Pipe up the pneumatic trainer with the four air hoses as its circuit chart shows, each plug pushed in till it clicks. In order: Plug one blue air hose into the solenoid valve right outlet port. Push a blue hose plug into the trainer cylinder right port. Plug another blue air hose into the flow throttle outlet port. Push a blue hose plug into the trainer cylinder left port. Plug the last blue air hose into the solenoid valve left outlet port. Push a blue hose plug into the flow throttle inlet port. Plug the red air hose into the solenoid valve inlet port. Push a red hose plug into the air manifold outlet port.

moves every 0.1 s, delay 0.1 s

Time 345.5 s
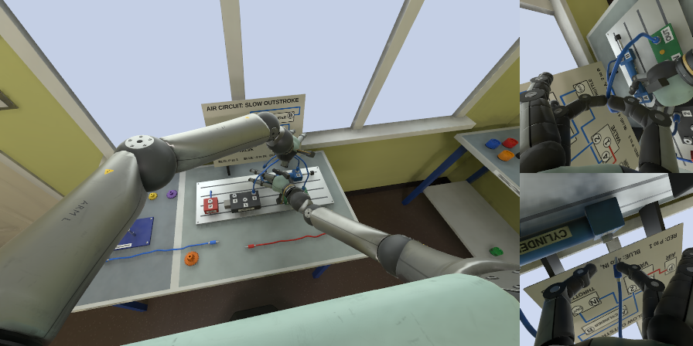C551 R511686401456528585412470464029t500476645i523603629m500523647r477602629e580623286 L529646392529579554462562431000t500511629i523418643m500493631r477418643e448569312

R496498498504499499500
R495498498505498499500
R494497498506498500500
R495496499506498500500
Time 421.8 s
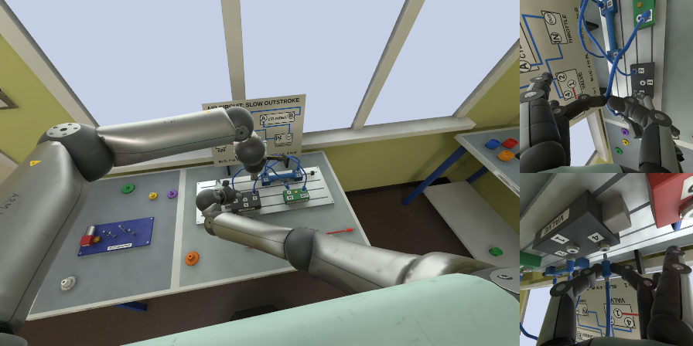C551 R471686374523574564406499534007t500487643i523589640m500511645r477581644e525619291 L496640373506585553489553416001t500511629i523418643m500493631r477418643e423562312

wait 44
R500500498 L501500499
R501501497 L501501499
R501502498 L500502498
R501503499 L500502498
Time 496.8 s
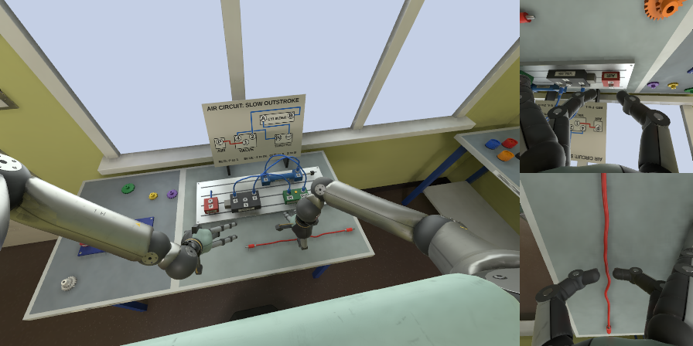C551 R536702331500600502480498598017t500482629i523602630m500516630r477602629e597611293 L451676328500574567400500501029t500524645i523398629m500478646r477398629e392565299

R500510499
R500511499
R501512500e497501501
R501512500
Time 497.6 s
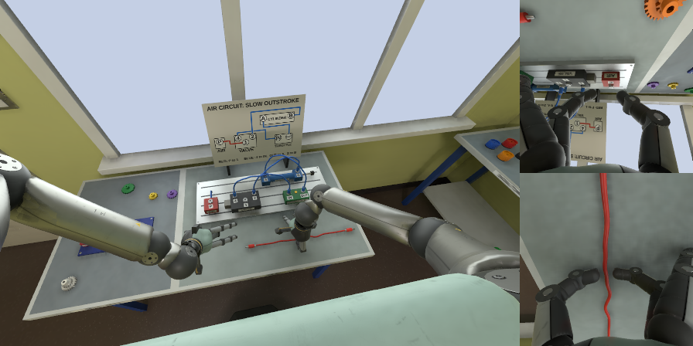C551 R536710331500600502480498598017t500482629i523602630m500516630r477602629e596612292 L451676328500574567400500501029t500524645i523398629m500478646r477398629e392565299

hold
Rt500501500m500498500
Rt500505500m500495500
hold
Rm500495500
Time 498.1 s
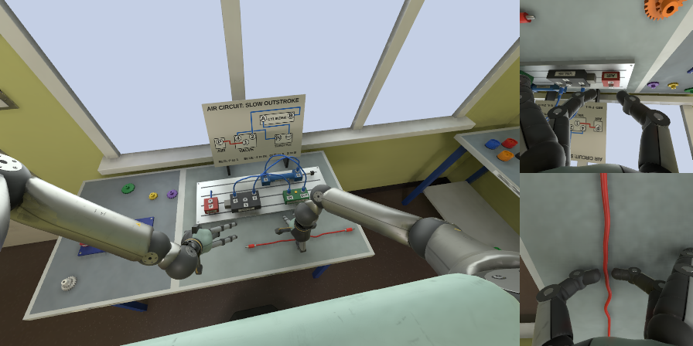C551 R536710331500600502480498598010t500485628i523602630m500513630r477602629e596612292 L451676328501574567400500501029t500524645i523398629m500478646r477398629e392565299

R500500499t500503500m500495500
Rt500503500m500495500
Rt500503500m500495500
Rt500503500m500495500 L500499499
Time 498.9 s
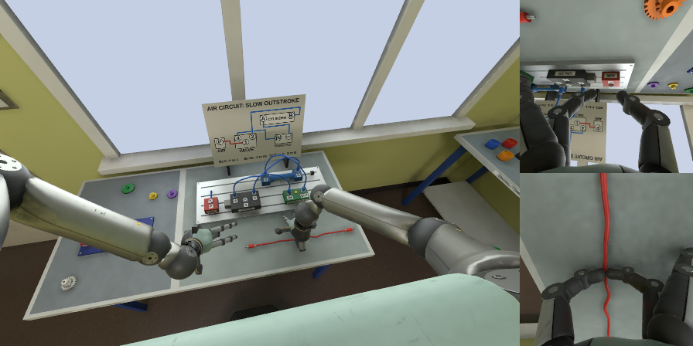C551 R536710331500600502480498598000t500489630i523602630m500507632r477602629e596612292 L451676328500574567400500501029t500524645i523398629m500478646r477398629e392565299

R500495499t500504497i500495504m500493495r500494505
R501493499i500493506r500494505
R501492499i500493505r500494505
R500491499i500494505m500493496r500494505
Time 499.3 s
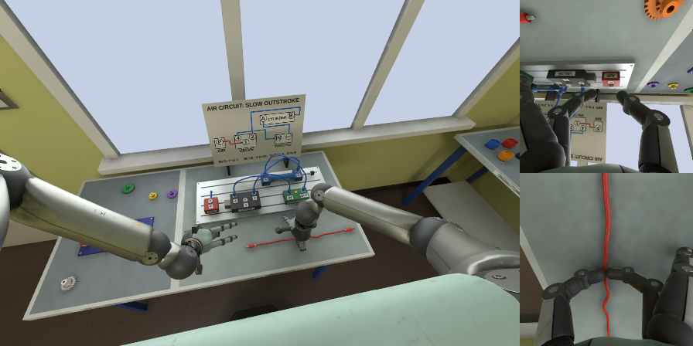C551 R536708331500600502480498598000t500489630i523595635m500507632r477597634e597612292 L451676327500574567400500501029t500524645i523398629m500478646r477398629e392565299

R500491499i500495503r500493505
R500492499i500495504r500495503
R500495500
R500497500i500497502r500496502
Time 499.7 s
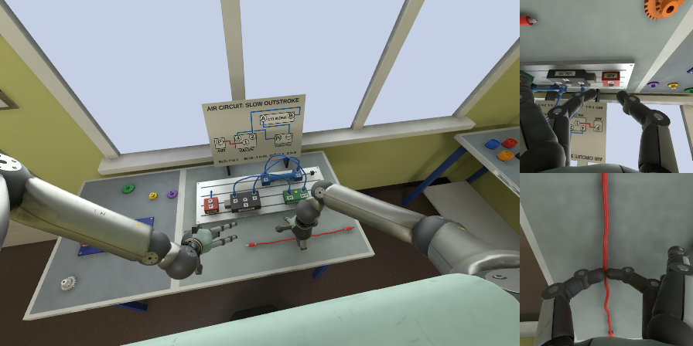C551 R536705331500600502480498598000t500489630i523590639m500507632r477590639e597611293 L451676328500574567400500501029t500524645i523398629m500478646r477398629e392565299

Ri500501499r500495503
Rr500494503
Rr500495503
hold
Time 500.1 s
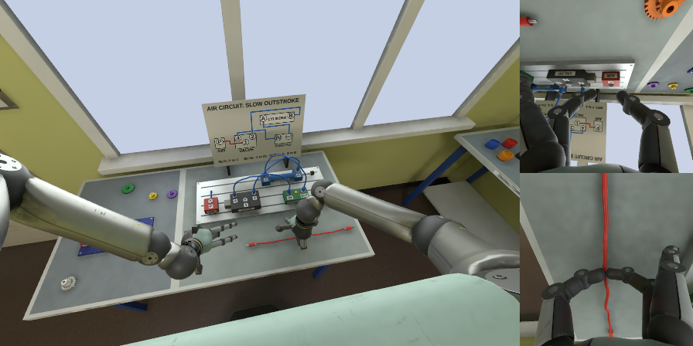C551 R536705331500600502480498598000t500489630i523587641m500507632r477584642e597611293 L451676328500574567400500501029t500524645i523398629m500478646r477398629e392565299

hold
hold
hold
hold
hold
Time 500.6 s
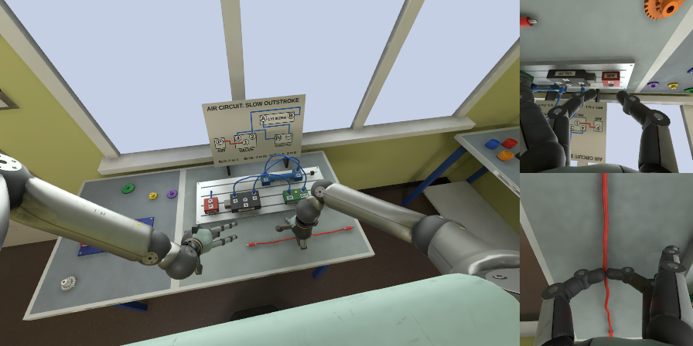C551 R536705331500600502480498598000t500489630i523587641m500507632r477582643e597611293 L451676328500574567400500501029t500524645i523398629m500478646r477398629e392565299

hold
hold
hold
hold
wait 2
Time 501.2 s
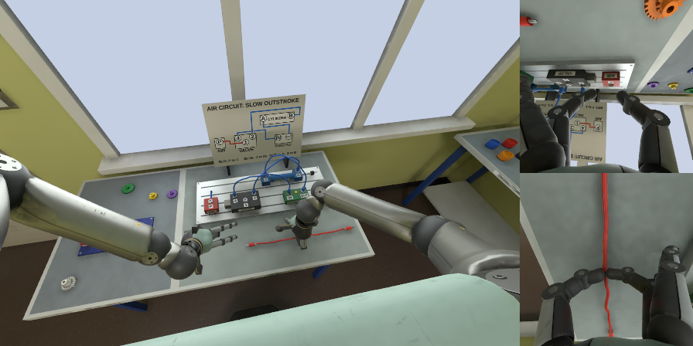C551 R536705331500600502480498598000t500489630i523587641m500507632r477582643e597611293 L451676328500574567400500501029t500524645i523398629m500478646r477398629e392565299

hold
hold
hold
hold
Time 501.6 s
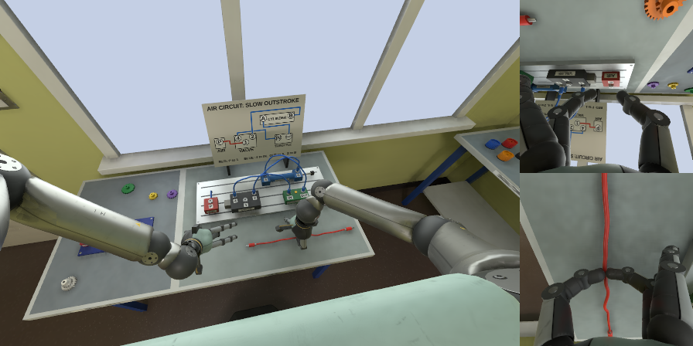C551 R536705331500600502480498598000t500489630i523587641m500507632r477582643e597611293 L451676328500574567400500501029t500524645i523398629m500478646r477398629e392565299

hold
R500495499
R499491499
R499490499
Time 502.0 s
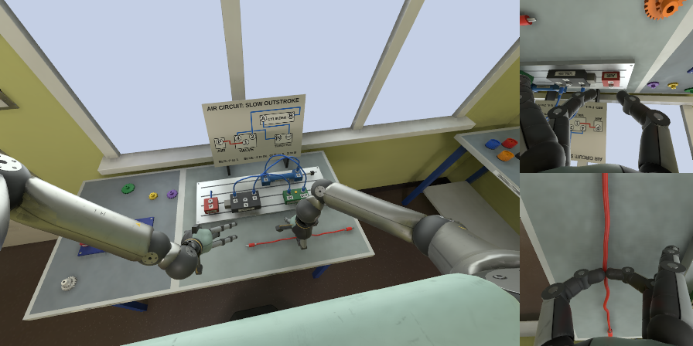C551 R536703331500600502480498598000t500489630i523587641m500507632r477582643e597611293 L451676328500574567400500501029t500524645i523398629m500478646r477398629e392565299

R500490499
R500489499e501494506
R500489499
R500489499e502492509
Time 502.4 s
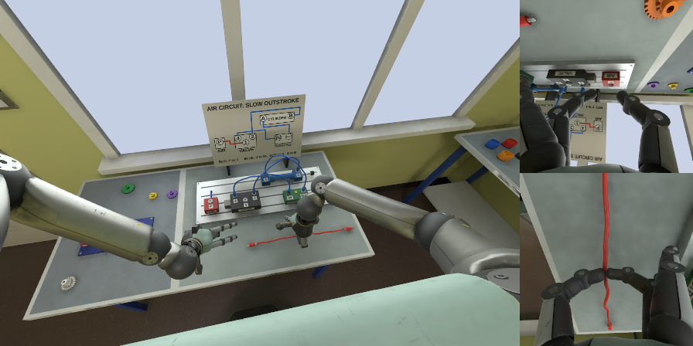C551 R536699331500600502480498598000t500489630i523587641m500507632r477582643e598609295 L451676328500574567400500501029t500524645i523398629m500478646r477398629e392565299

R500490499
R500490499e501492508
R499490498
R500490499e501491508
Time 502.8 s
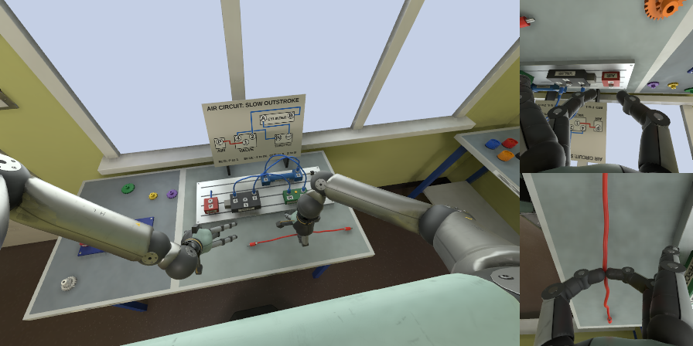C551 R536695331500600502480498598000t500489630i523587641m500507632r477582643e600605297 L451676328500574567400500501029t500524645i523398629m500478646r477398629e392565299

R500490499
R500489500e501491509
R500489499
R500489499e501491508
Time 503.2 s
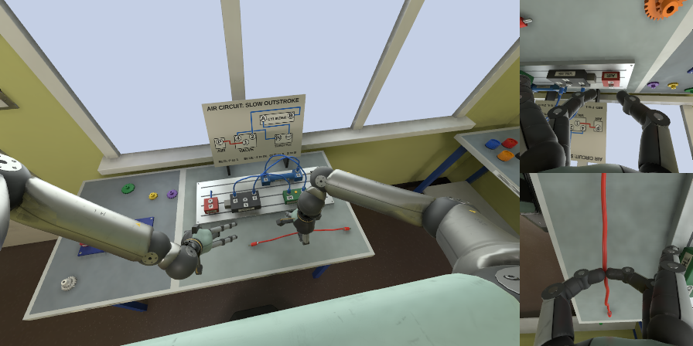C551 R536690331500600502480498598000t500489630i523587641m500507632r477582643e601602300 L451676327500575567400500501029t500524645i523398629m500478646r477398629e391565299

R499489499
R499489499e500490508
R500490499
R500489500500499500500e502490507
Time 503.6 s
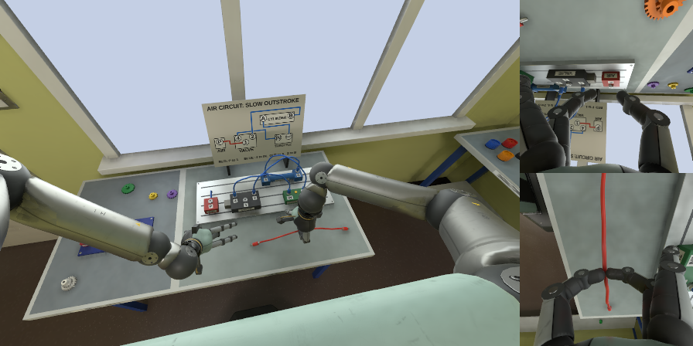C551 R536686331500600502480498598000t500489630i523587641m500507632r477582643e602598303 L451676328500574567400500501029t500524645i523398629m500478646r477398629e392565299

R499487500501498501500
R499483501502497501500e505485508
R499480500503496501500e506481510
R500479501503496500500e506480510
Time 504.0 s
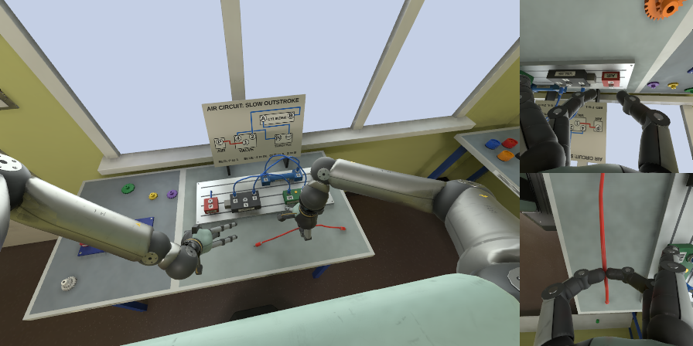C551 R536679332498600505475495597000t500489630i523587641m500507632r477582643e604591306 L451676327500575567400500501029t500524645i523398629m500478646r477398629e391565299

R499479501503496501500e505480509
R499478502503496501500e505479508
R499479502504496501500e504480508
R499479502504497501500e504480507
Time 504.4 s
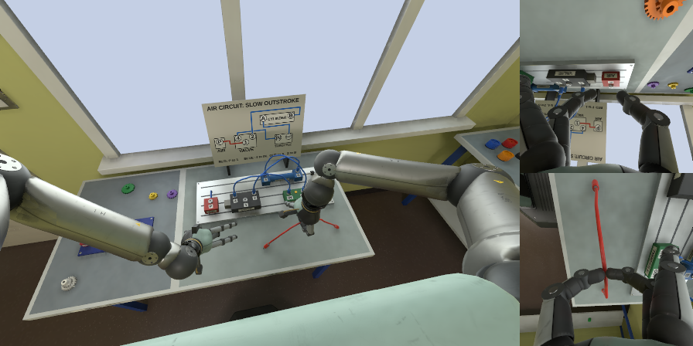C551 R535671333497599510470489595000t500489630i523587641m500507632r477582643e606583309 L451676327500574567400500501029t500524645i523398629m500478646r477398629e391565299

R499479502504498501500e504480506
R498479503504497502500e504479506
R498480503504497502500e504480505
R497480503504498501500e503480505
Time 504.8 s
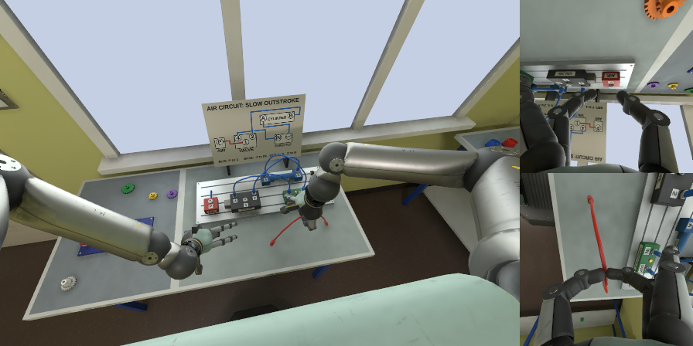C551 R535662335494598516466483593000t500489630i523587641m500507632r477582643e609573311 L451676327500575567400500501029t500524645i523398629m500478646r477398629e391565299

R497479503504498501500e502480504 Le500500500
R497479504504497502500
R497479504504497502500
R497480504504498502500e502486501
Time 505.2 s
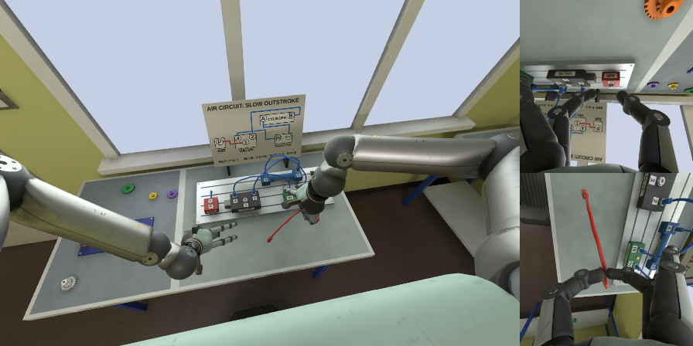C551 R533653337491597522463476590000t500489630i523587641m500507632r477582643e611568312 L451676327500574567400500501029t500524645i523398629m500478646r477398629e391565299

R497481504504498501500e501482504
R497485503503498501500
R497489502502499501500
hold
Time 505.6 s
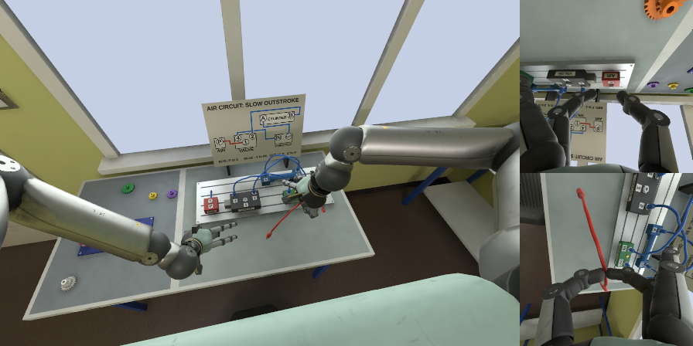C551 R532647339488596526462471588000t500489630i523587641m500507632r477582643e611562312 L451676327500575567400500501029t500524645i523398629m500478646r477398629e391565299

R500498499501500500500
R500499499
hold
hold
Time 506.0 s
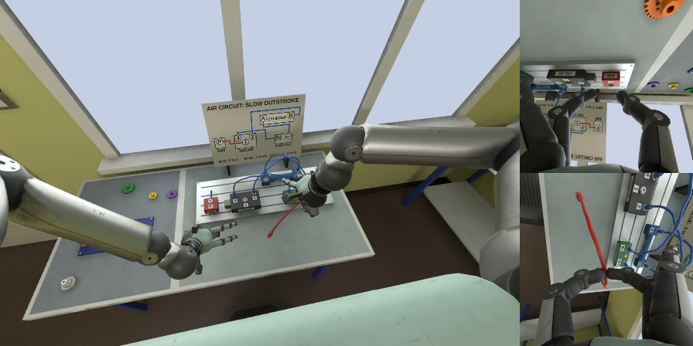C551 R532647339488596527462471588000t500489630i523587641m500507632r477582643e611562312 L451676327500574567400500501029t500524645i523398629m500478646r477398629e391565299

hold
hold
hold
hold
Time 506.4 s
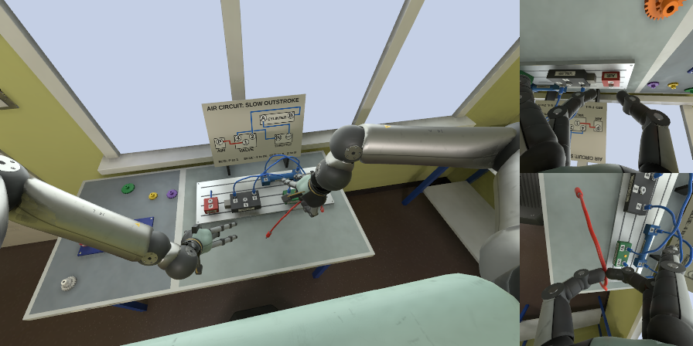C551 R532647339488596527462471588000t500489630i523587641m500507632r477582643e611562312 L451676327500574567400500501029t500524645i523398629m500478646r477398629e391565299

hold
hold
hold
hold
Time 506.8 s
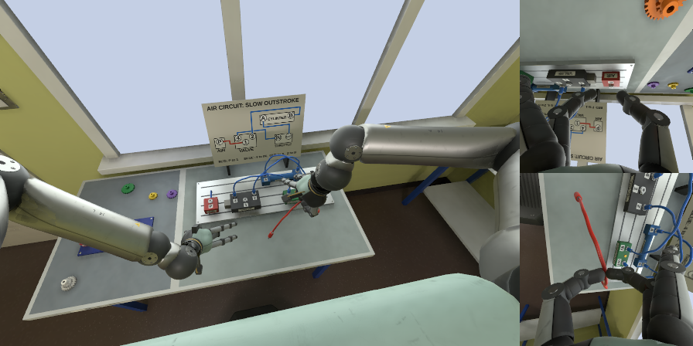C551 R532647339488596527462471588000t500489630i523587641m500507632r477582643e611562312 L451676327500574567400500501029t500524645i523398629m500478646r477398629e391565299

hold
hold
hold
hold
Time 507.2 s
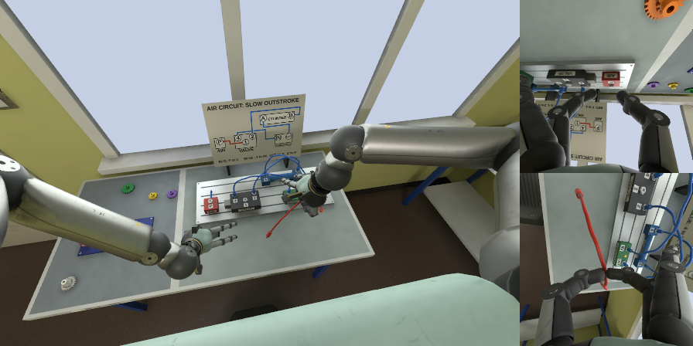C551 R532647339488596527462471588000t500489630i523587641m500507632r477582643e611562312 L451676327500574567400500501029t500524645i523398629m500478646r477398629e391565299

hold
hold
hold
hold
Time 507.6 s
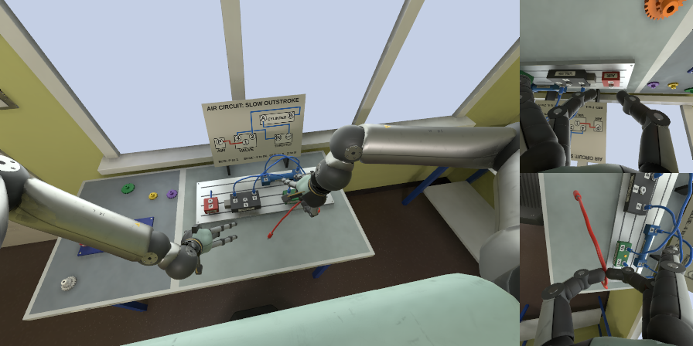C551 R532647339488596527462471588000t500489630i523587641m500507632r477582643e611562312 L451676327500574567400500501029t500524645i523398629m500478646r477398629e391565299

hold
hold
hold
hold
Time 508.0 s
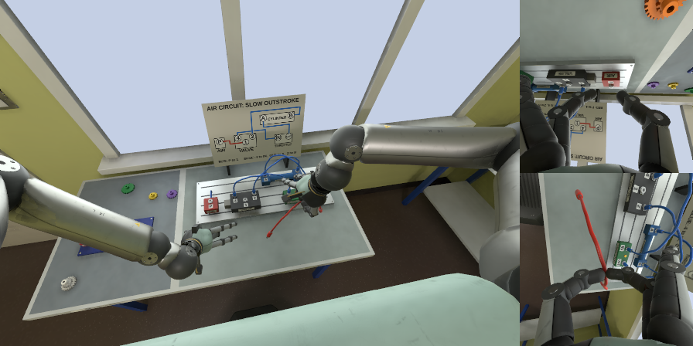C551 R532647339488596527462471588000t500489630i523587641m500507632r477582643e611562312 L451676327500574567400500501029t500524645i523398629m500478646r477398629e391565299

hold
hold
hold
hold
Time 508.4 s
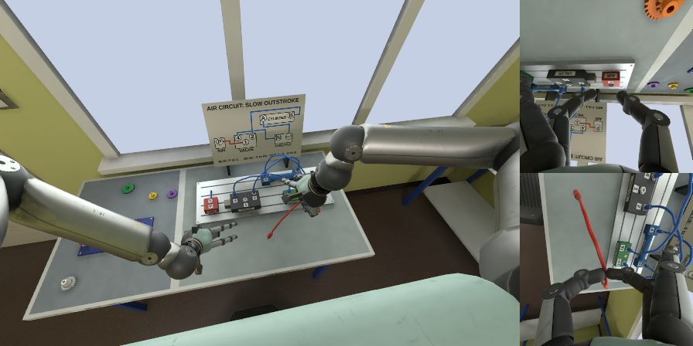C551 R532647339488596527462471588000t500489630i523587641m500507632r477582643e611562312 L451676327500574567400500501029t500524645i523398629m500478646r477398629e391565299

hold
hold
hold
hold
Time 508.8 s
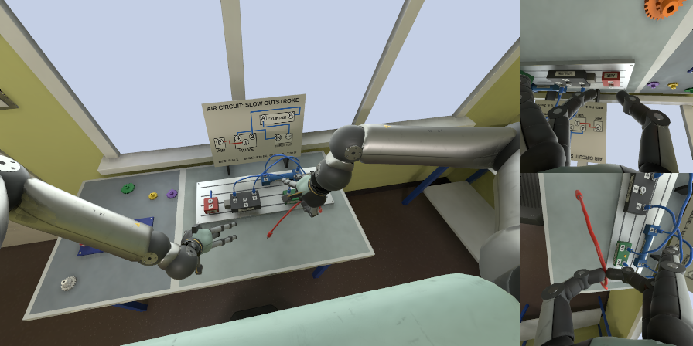C551 R532647339488596527462471588000t500489630i523587641m500507632r477582643e611562312 L451676327500574567400500501029t500524645i523398629m500478646r477398629e391565299

hold
hold
hold
hold
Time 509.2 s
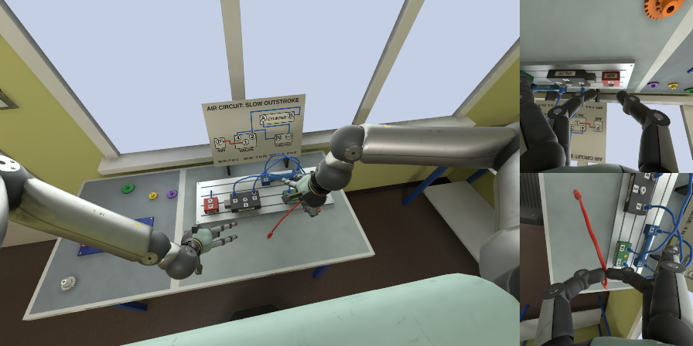C551 R532647339488596527462471588000t500489630i523587641m500507632r477582643e611562312 L451676327500574567400500501029t500524645i523398629m500478646r477398629e391565299

hold
hold
hold
hold
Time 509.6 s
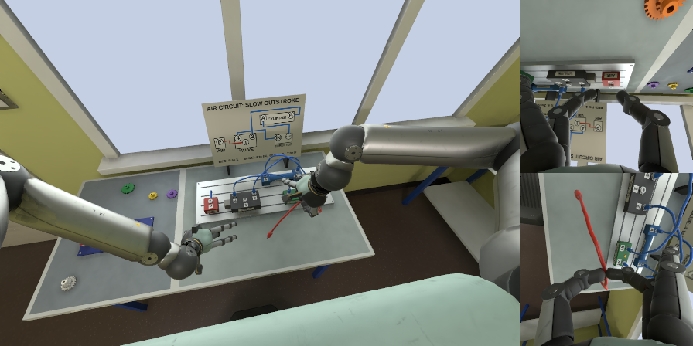C551 R532647339488596527462471588000t500489630i523587641m500507632r477582643e611562312 L451676327500574567400500501029t500524645i523398629m500478646r477398629e391565299

hold
hold
hold
hold
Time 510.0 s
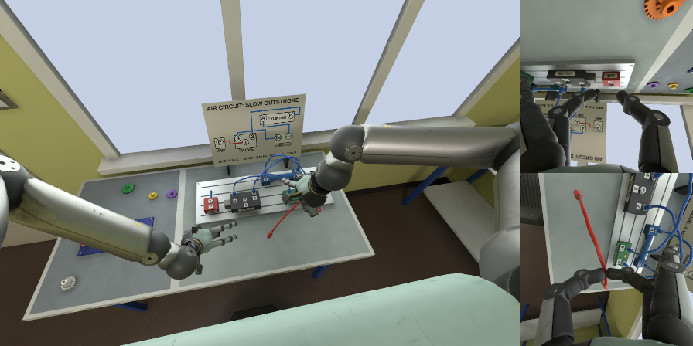C551 R532647339488596527462471588000t500489630i523587641m500507632r477582643e611562312 L451676327500574567400500501029t500524645i523398629m500478646r477398629e391565299

hold
hold
hold
hold
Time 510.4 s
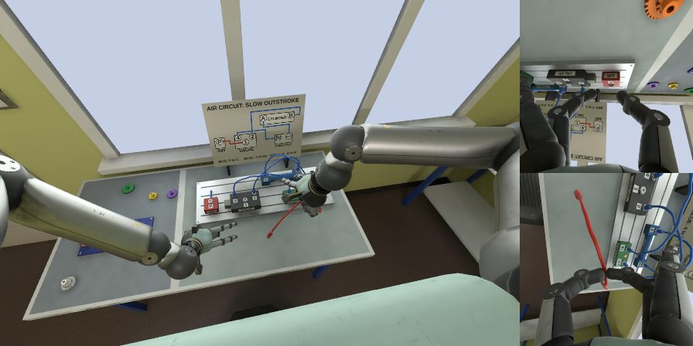C551 R532647339488596527462471588000t500489630i523587641m500507632r477582643e611562312 L451676327500574567400500501029t500524645i523398629m500478646r477398629e391565299

hold
R499498500 L501501497
R499497501 L502502496
R498496502501500500500 L504504494501499499500e501509499
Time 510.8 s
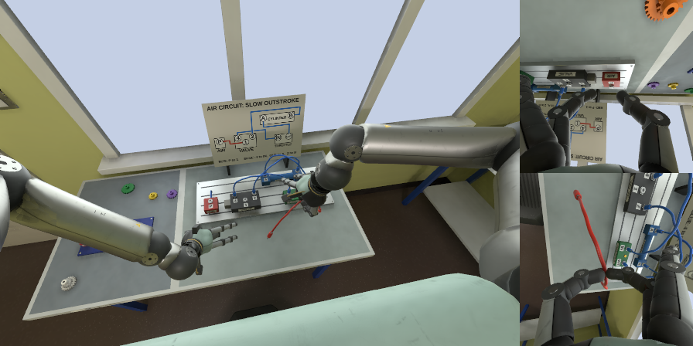C551 R532646339488596527462471588000t500489630i523587641m500507632r477582643e611562312 L451676327501574567400500501029t500524645i523398629m500478646r477398629e392566299

R497496503 L505505493
R497495504501500501500 L506506492e501512497
R497494505502500501500 L507505493501500499500e501512497
R496494504 L506506493501499499500
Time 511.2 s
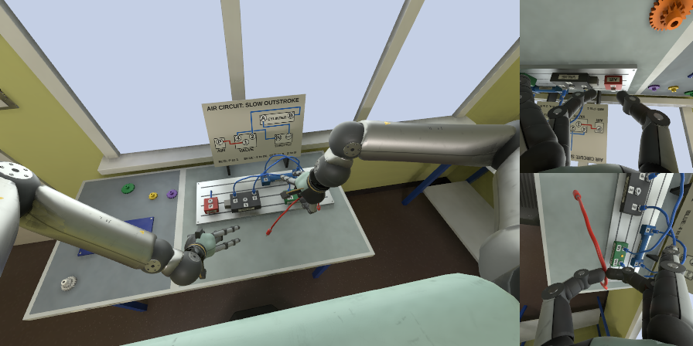C551 R531645342487595529462469587000t500489630i523587641m500507632r477582643e611561313 L454679324501574567400502499029t500524645i523398629m500478646r477398629e392571298

R495493504501500500500 L507506494501499499500e503512498
R494492507502500501500 L508505495
R494491508502500501500 L508505494500499498500e504510499
R493490508503500501500 L508504495501499498500
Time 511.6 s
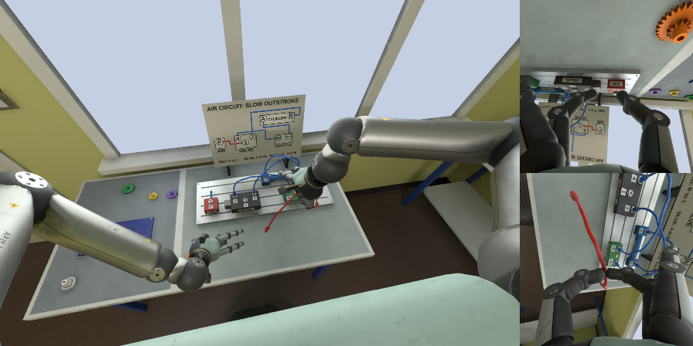C551 R529642345487594531462466586000t500489630i523587641m500507632r477582643e609560314 L457682322501574568400503498029t500524645i523398629m500478647r477398629e395576298

R491489509503500501500 L509503497
R489489510503500501500 L509502498501500499500
R487488511504500502500 L507500499500499498500
R485489511504500502500 L506499500
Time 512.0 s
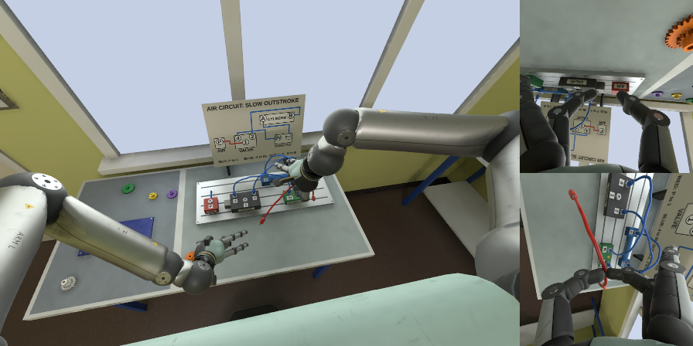C551 R524637350485592535463462585000t500489630i523587641m500507632r477582643e607559316 L461683322502573568400505497029t500524645i523398629m500478646r477398629e397578299

R482489510504500502500 L506499500501499499500
R478491508505500502500 L506499501501499499500
R475493505504500502500e480496513 L507499502501499498500
R473495503503500501500e475488516 L506499502
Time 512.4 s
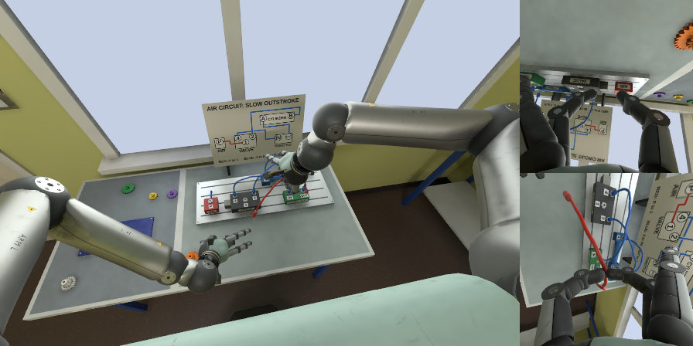C551 R515634354482590541464456582000t500489630i523587641m500507632r477582643e600558321 L464683323502572569400507495029t500524645i523398629m500478647r477398629e398580298

R471496501503500501500 L506499501501499499500
R468496499503500501500e468494515 L506499501
R468497498502500501500 L506499501500499499500e497508496
R468496498502500501500e467494513 L506499502
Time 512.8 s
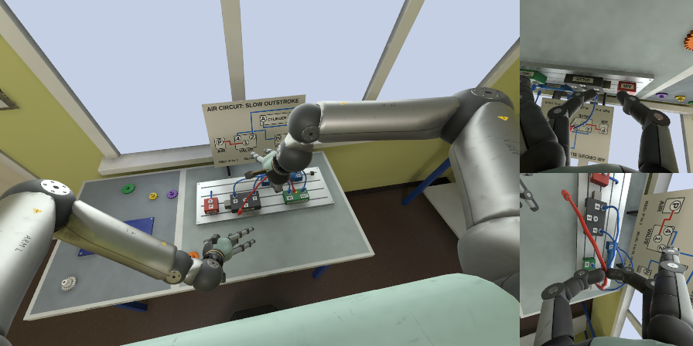C551 R502633355481588544465452580000t500489630i523587641m500507632r477582643e588555328 L467683324502572570401509494029t500524645i523398629m500478647r477398629e399582298

R468498497502499501500e467488512 L507499503501500498500
R468497498 L510497505501499498500
R469498497502500501500 L513497506501499498500
R469497498 L513498507501498498500
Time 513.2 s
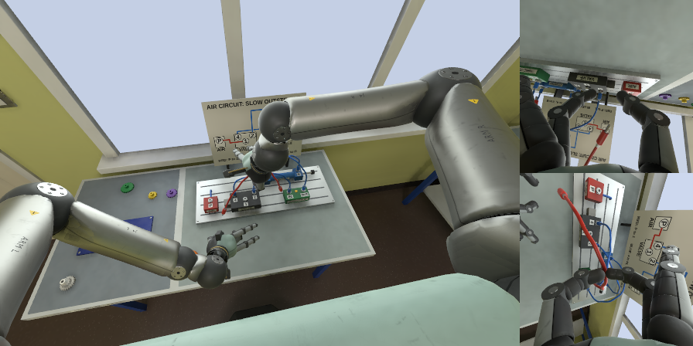C551 R489630355480586546465450579000t500489630i523587641m500507632r477582643e574550332 L471680326503571570401511493029t500524645i523398629m500478647r477398629e399584297

R471499498502500501500 L514498508501498497500
R472501498e469500504 L513498509501498498500
R473503498501501500500 L512498509501499498500e506505498
R474502499 L511498509501499497500
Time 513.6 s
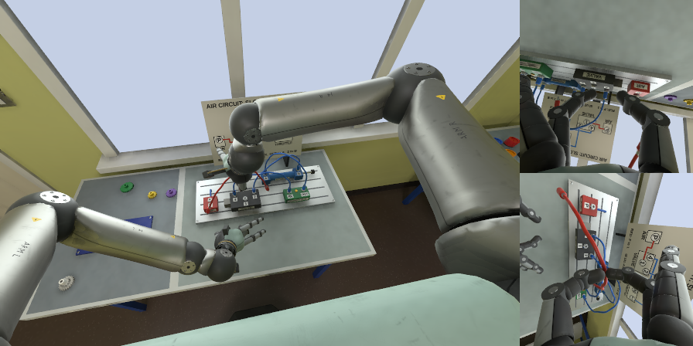C551 R476630355480586548466448578000t500489630i523587641m500507632r477582643e560549334 L477678330503570571402514490029t500524645i523398629m500478647r477398629e400588295

R476502499 L512497512502498497500
R480506498500501500500 L510501510501498497500
R480503499501501501500 L509498513501498497500
R481504498 L507499513501499498500
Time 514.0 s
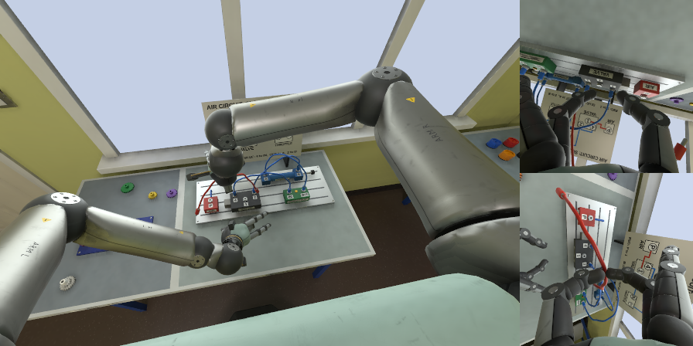C551 R466633355480585548467448579000t500489630i523587641m500507632r477582643e550551334 L481679336504569572403519488029t500524645i523398629m500478647r477398629e403590296

R483504498 L506500513501499498500
R485504499 L506499514501499498500
R487503499501501500500 L504500515501499499500
R490502499 L504499515501499499500
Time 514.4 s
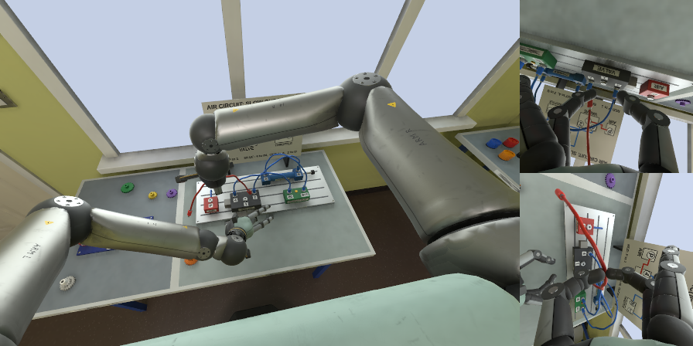C551 R459635355480585549468447579000t500489630i523587641m500507632r477582643e543553333 L483680342505568573403522486029t500524645i523398629m500478647r477398629e404592295

R491502498 L502499515501499498500
R492502498 L501499515501499498500
R493502499 L501500515501499498500
R494501499 L501500516
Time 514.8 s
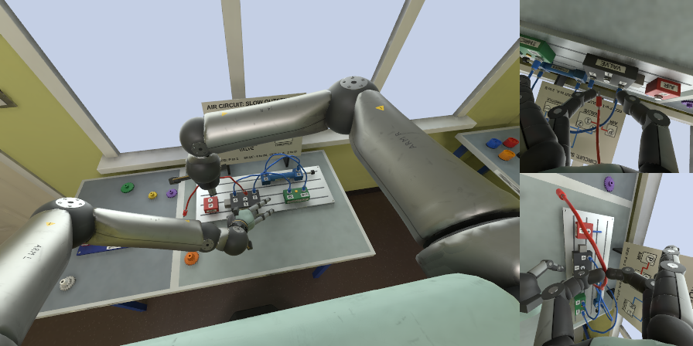C551 R456636355480585549468447578000t500489630i523587641m500507632r477582643e539555332 L484680349505567574404524485029t500524645i523398629m500478647r477398629e405593295

R495501499 L501500515500499499500
R496500499 L500499509500499499500
R497500498 L500499504
L500499502
